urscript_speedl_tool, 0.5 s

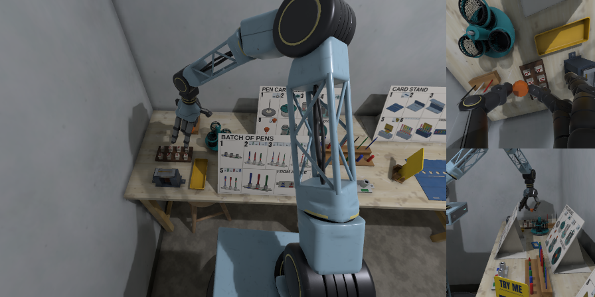R -154 718 649, -10 99 4, -42 0 -91, 28, tips 0 -27 175, 30 94 176, 0 24 177, -30 102 174. Camera 897, 0 81 59, 100 0 0

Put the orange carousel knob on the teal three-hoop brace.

speedl(in_tool([0.148, -0.148, -0.040, 0.02, 0.00, 0.26]), a=5)
rq_move(233)
set_thumb([0.000, 0.000, 0.000])
set_index([0.000, 0.000, 0.000])
set_middle([0.000, 0.000, 0.000])
set_ring([0.000, 0.000, 0.000])
